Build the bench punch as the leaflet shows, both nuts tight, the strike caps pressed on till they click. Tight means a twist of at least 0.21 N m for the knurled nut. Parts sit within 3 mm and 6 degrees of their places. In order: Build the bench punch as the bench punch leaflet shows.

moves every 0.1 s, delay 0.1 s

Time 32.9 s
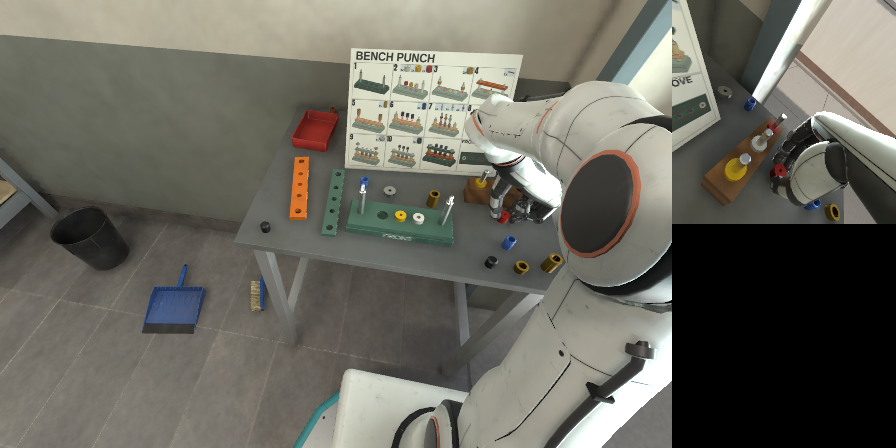C550 R602641382499600501600501503018t521545677i534585679m509584679r486557594l470555585e549534287

Rt501514496i499495498m499497497r500500496l501501496
Rt501510497i499496499m500497498r500500496
Rt500509498i499495499m500496499r500500496l501501496
R500497499m500496499r500500496
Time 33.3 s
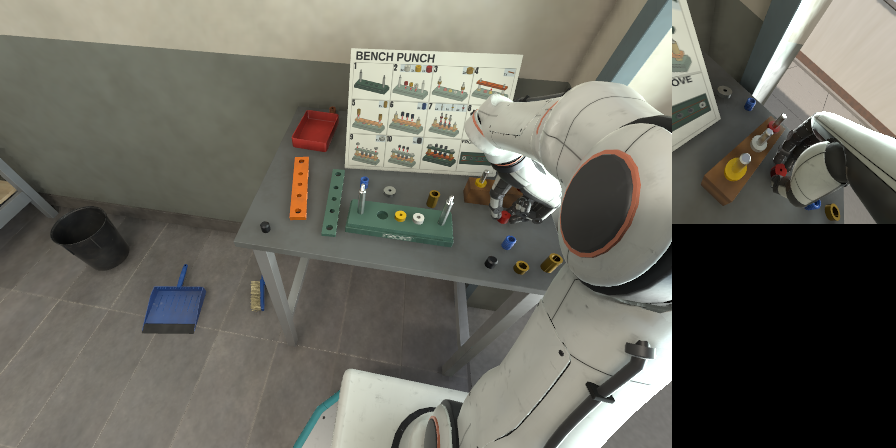C550 R602641382499600500600501503016t522547676i534585678m509584677r486557590l470556581e549534287

R500488499r500500496l501501497
R499477499t501509497m500495498r500501496l500501497
R494466498500497500500t501510497r500501496l500501497
R489460496499493500500t501511497i499494498r500501496l500501497
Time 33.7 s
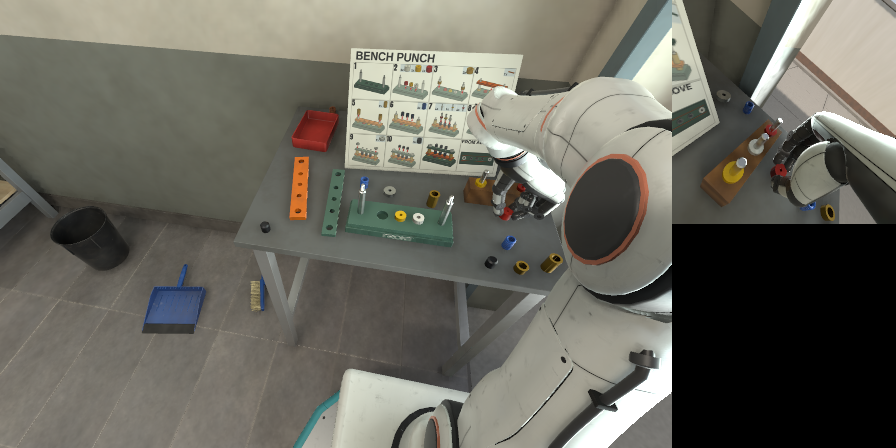C550 R601636382499600501600501503016t521547677i534584678m509584678r486557585l470557577e549534284

R483457495499489500500t501512497m500494498r499501496l500501497
R479458494500486500500l500501497
R476460493500485500500m500494497r499502498
R474463494500485500500l500501499
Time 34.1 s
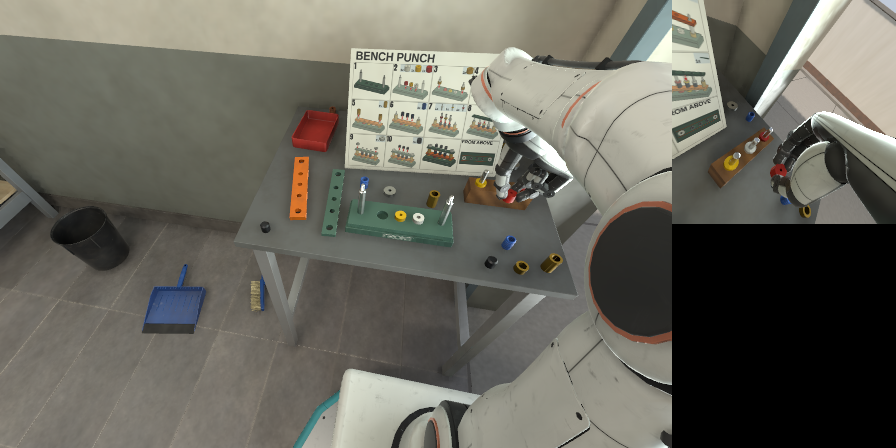C550 R595619381500600500598500518015t521548676i534584678m509584678r486558581l469559573e546531272

R469473496500484501500
R464484497499483501500r500502499
R460494499499483501500
R457499501500483501500
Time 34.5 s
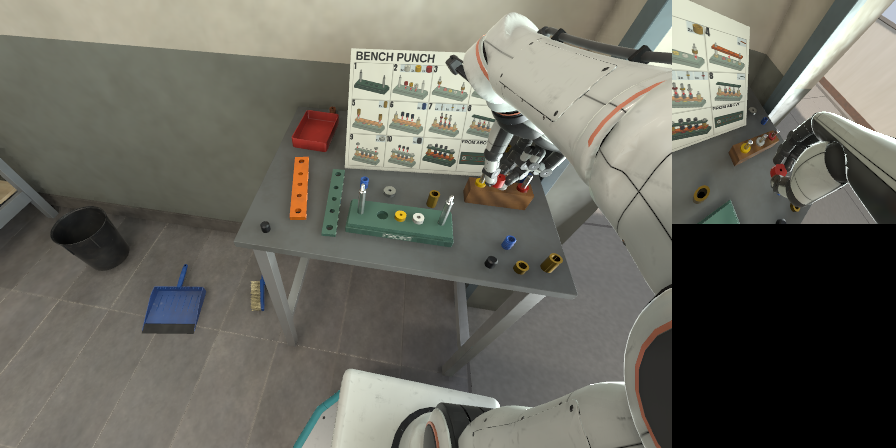C549 R582607379500600499591500542015t521547676i534584678m509584678r486560580l469560572e544530260

R456500501500483501500
R456500501500482501500
R456500501500483502500
R456500501500483502500
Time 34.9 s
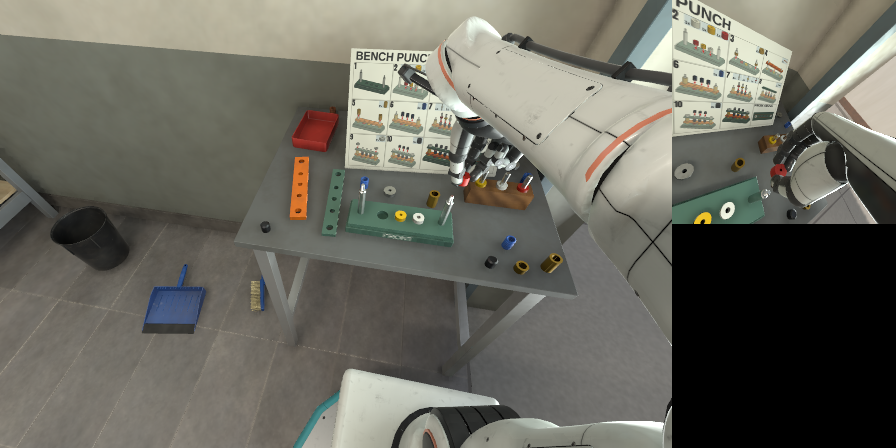C549 R563606379501600499577500564015t521547676i534584678m509583678r486561579l469560572e544531253

R456501500500482501500
R456501499500482502500
R457500500500483502500
R459503500500483502500
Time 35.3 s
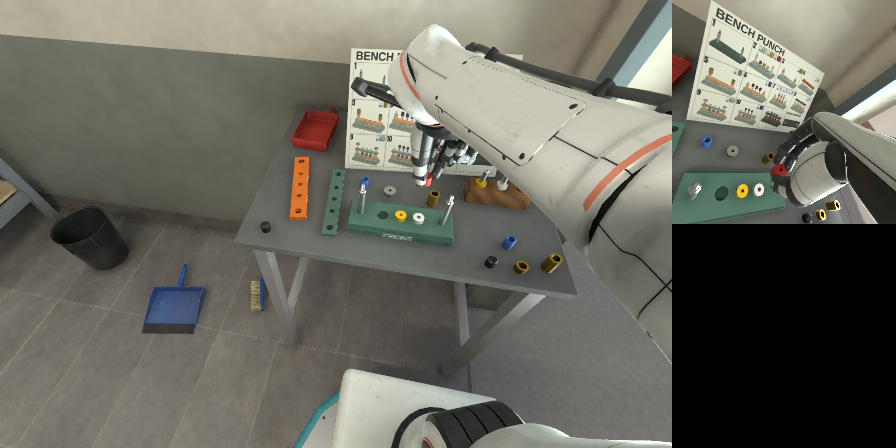C549 R543607380501600499557500582015t521547676i534584678m509583678r486561579l469560572e546531250

R466514500500485502500
R476526500500489502500
R488537500501493502500
R497543500501495502500
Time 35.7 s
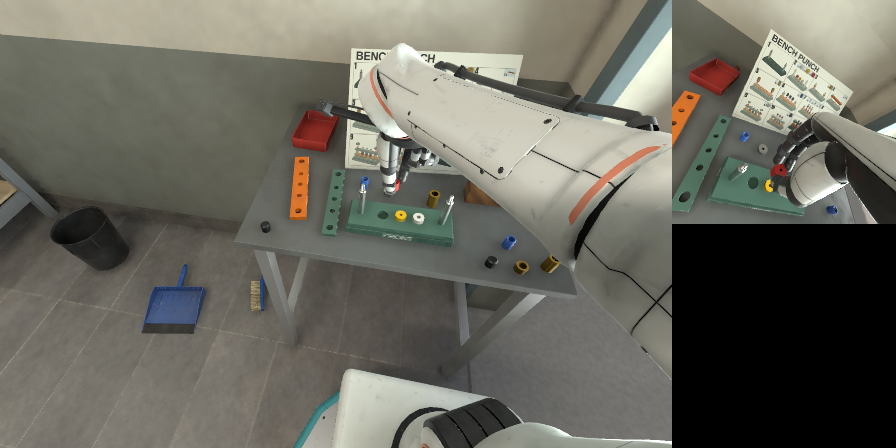C549 R528612380501600498538501592015t521548676i534584678m509583677r486561579l469560572e547531251

R501540500500497502500
R501533500500498501500
R501523499
R501515499
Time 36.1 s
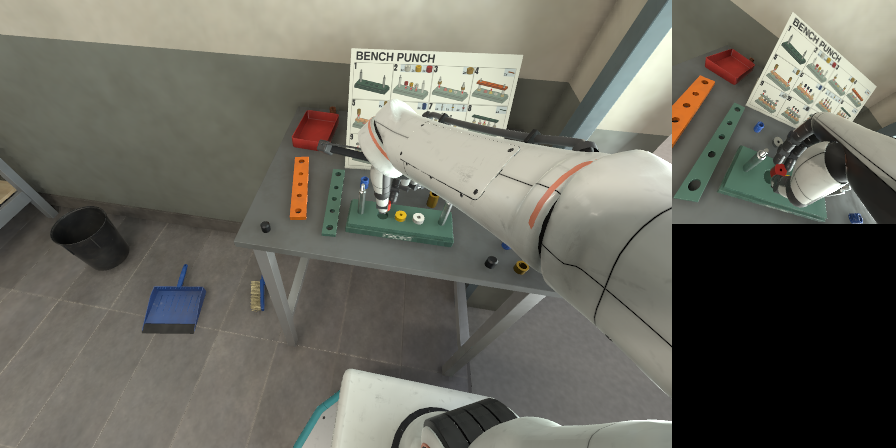C549 R527629380500600498532502595015t521548676i534584678m509583677r486561579l469560572e546531254

R501506499501500501500
hold
hold
R501499500
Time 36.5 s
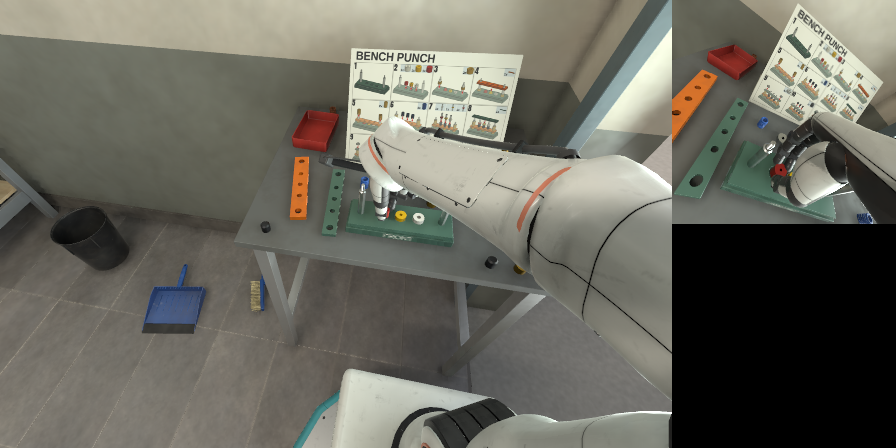C549 R527633380499600499532501595015t521548676i534584678m509583677r486561579l469560572e546531255

hold
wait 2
R500500500502500501500
R500500499503500502500
hold
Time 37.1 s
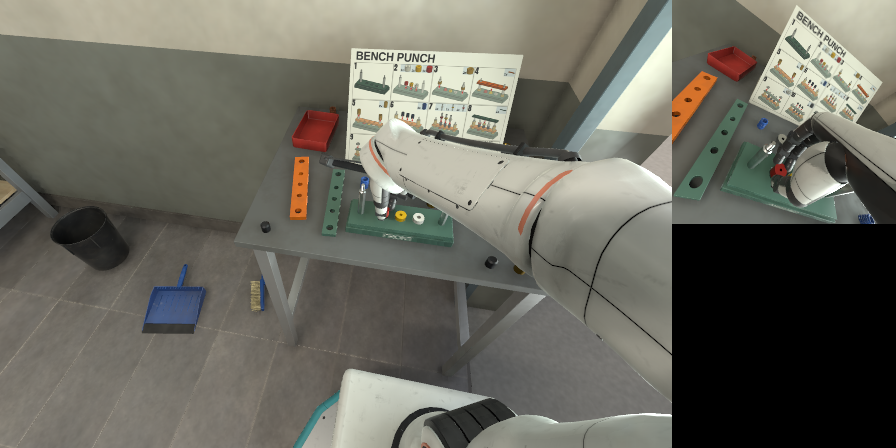C549 R527633380499600501532500595015t521548676i534584678m509583677r486561579l469560572e546531255

R501500499501500501500
R501501500
R500502500
R500502499
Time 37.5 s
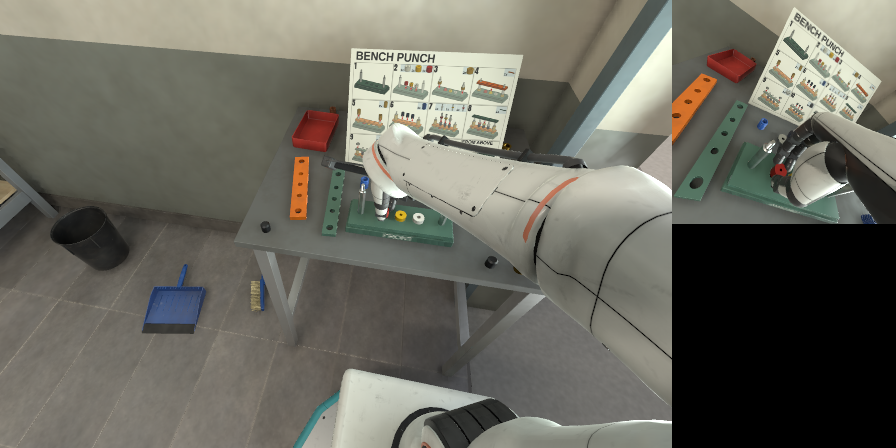C549 R527634380497600502532499595015t521548676i534584678m509583677r486561579l469560572e546531254

R500502499
hold
hold
hold
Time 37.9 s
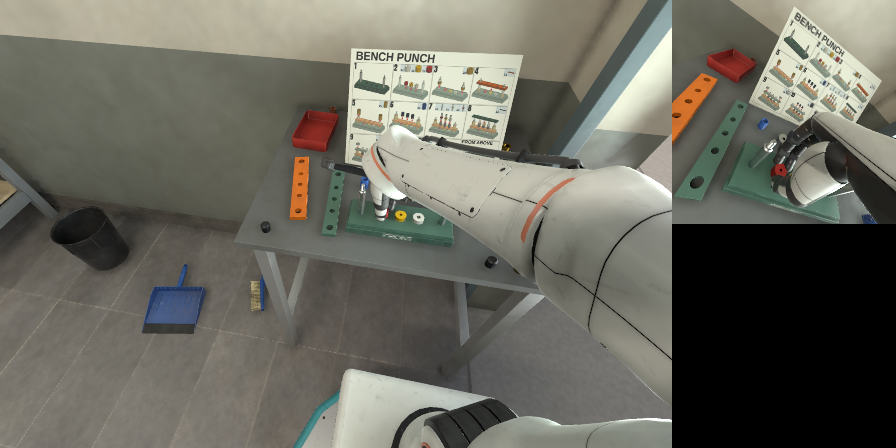C549 R527634380497600502532499595015t521547677i534584678m509583677r486561579l469560572e546531254

hold
hold
R501501499t500512497i498494498m500496499
hold
R501501499
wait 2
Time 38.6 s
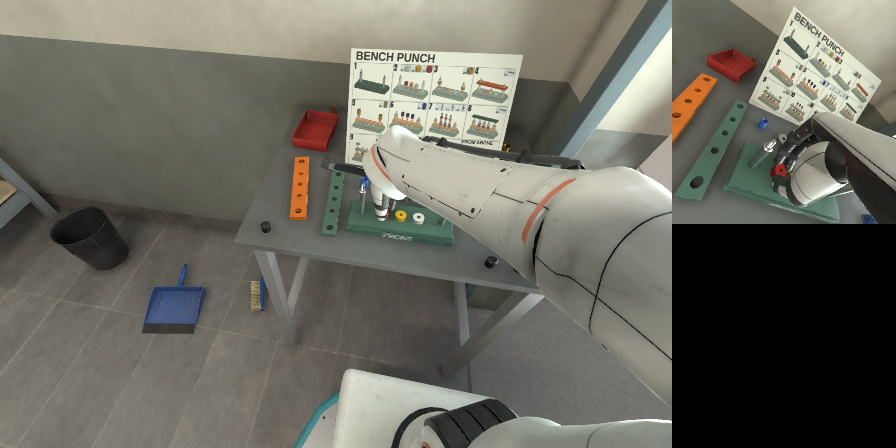C549 R527634380497600502532499595015t521547677i533584678m509584678r486561579l469560572e546531254

hold
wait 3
R500500499
R500498499
R500497500498500498500
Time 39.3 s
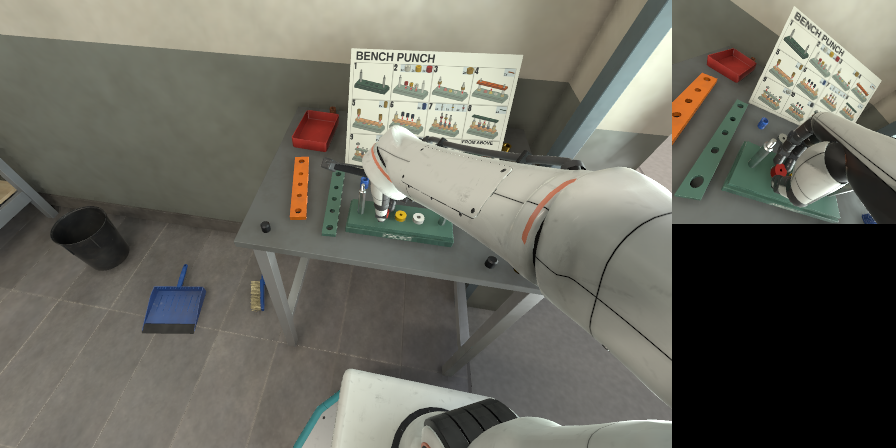C549 R527634380497600502532499595015t521547677i533584678m509584678r486561579l469560572e546531254

R500497500496500497500
hold
hold
hold
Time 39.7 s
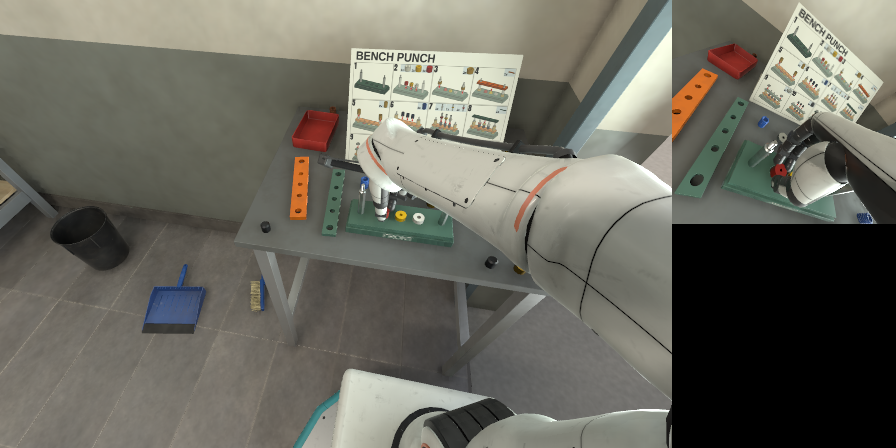C549 R527634379500600498532502595015t521547677i533584678m509584678r486561579l469560572e546531256

hold
hold
R501499501
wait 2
R500500500
hold
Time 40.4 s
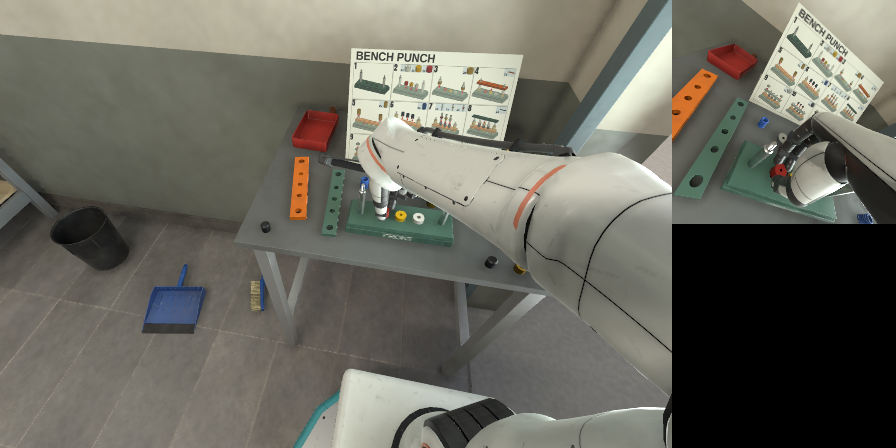C549 R527633380500600498532502595015t521547677i533584678m509584678r486561579l469560572e546531256

hold
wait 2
R501500499
R501501499
hold
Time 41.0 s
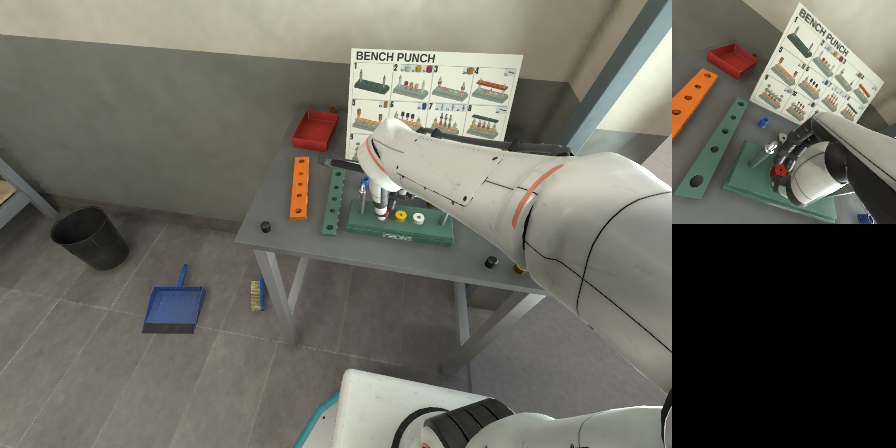C549 R527634380500600498532502595015t521547677i533584678m509584678r486561579l469560572e546531256

R500501500t502512497m500494498
R500501500
hold
R501500499
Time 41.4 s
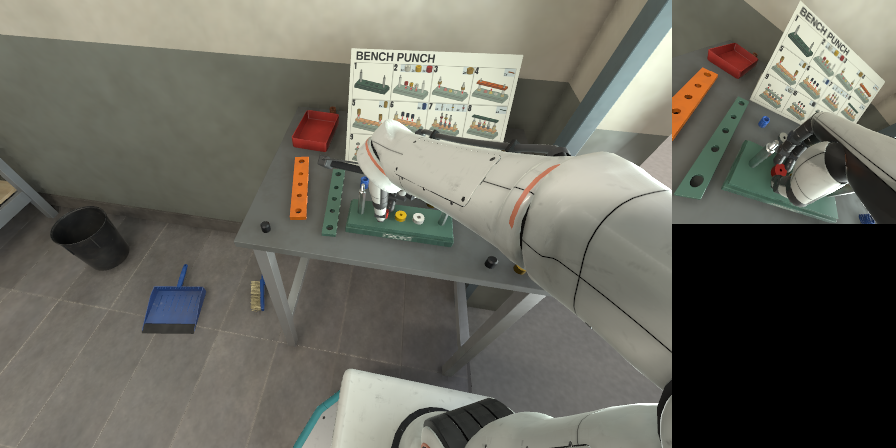C549 R527635380500600498532502595015t521547677i533584678m509583678r486561579l469560572e545531257

hold
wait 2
Rt500506498i500497499m500497499
Rt500501500i500499500m500499500
R500498500t500499500i500501500m500501500
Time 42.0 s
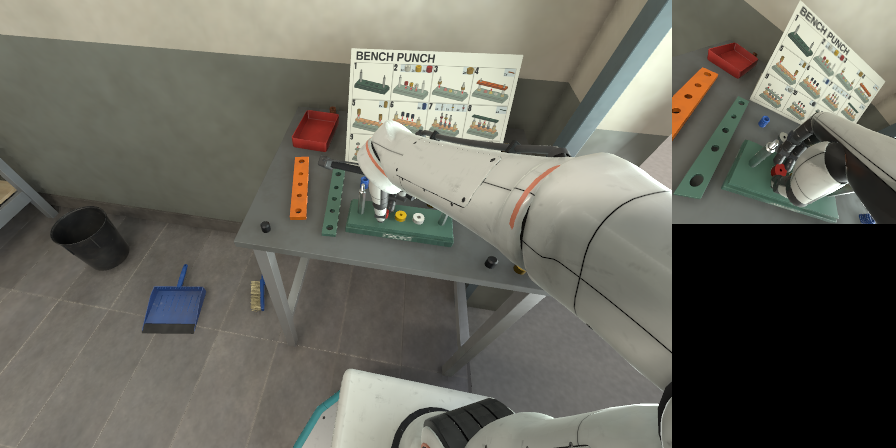C549 R527635380500600498532502595016t522547677i534584678m509583678r486561579l469560572e545531257

Rt500498500i499502500m500502500
Rt500498500i499503500m500503500
Rt500498500i500503500m500503500
Rt500493500i500508500m500509500r500498505l501497503
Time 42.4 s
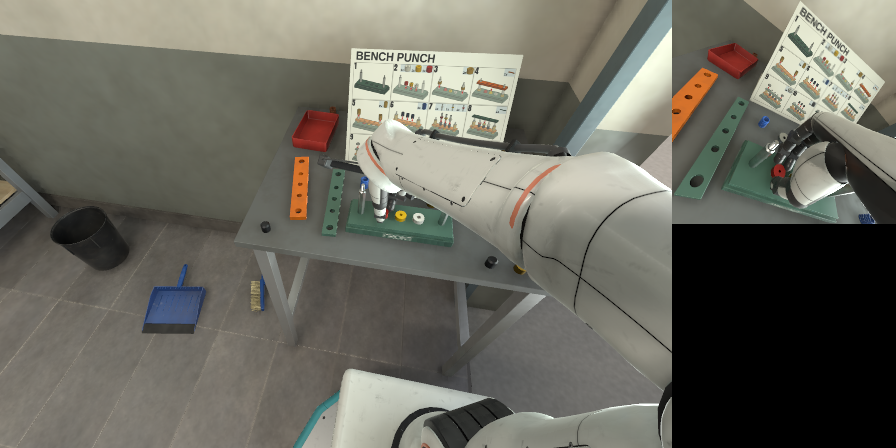C549 R527634380500600498532501595021t521544677i533587678m509586678r486561579l469560572e545531257

Rt500492500i500508500m500510500l500498504
Rr500497510l501497508
Rt500498500r500499506l500499505
Rr500500505
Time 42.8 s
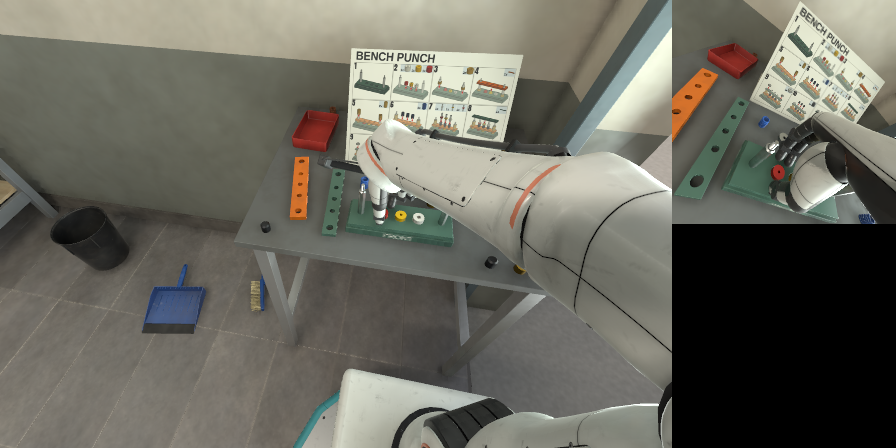C549 R527634380500600498532501595037t521537677i533595678m509596678r486559585l469557577e545531257

Rr500500503l500500502
Rr500500503l501500502
Rr500500503l501500502
Rr500499502l501500502
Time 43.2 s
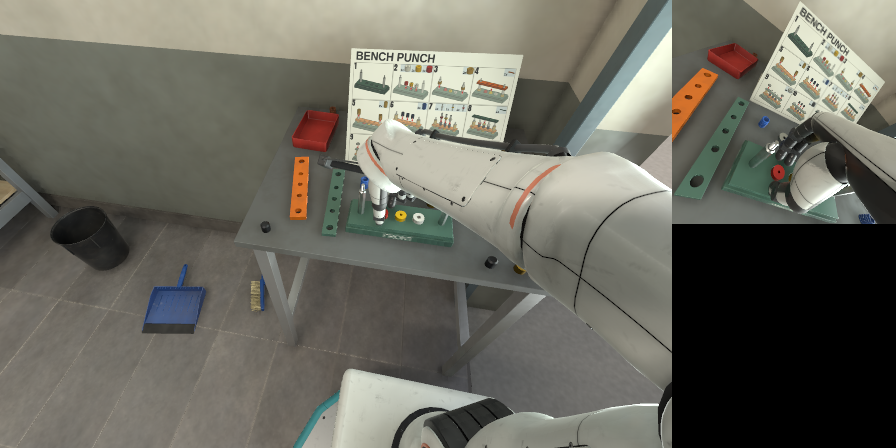C549 R527634380500600498532501595038t521537677i533595678m509596678r486558591l469556581e545531257

Rr500499502l500500502
Rl500499502
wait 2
R501489499
R501477499
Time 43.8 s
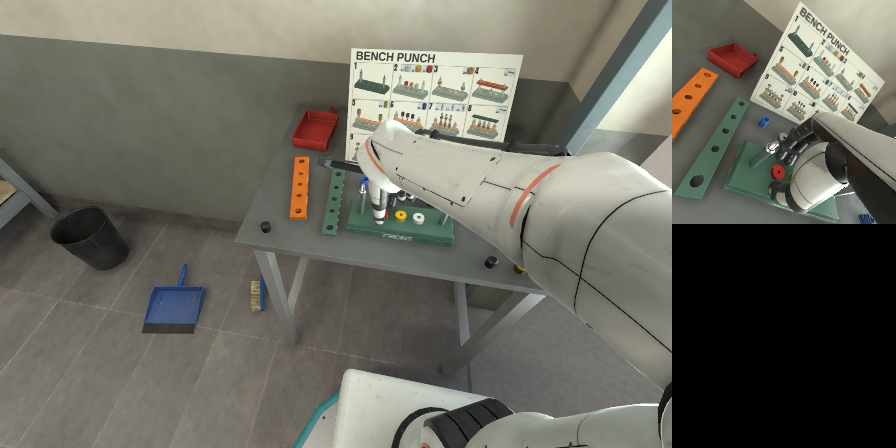C549 R527634380500600498532502595038t521537677i533595678m509597678r486557594l469555584e545531257

R501464499500501500500
R501457499500502500500
R503454498
R508457496500501500500
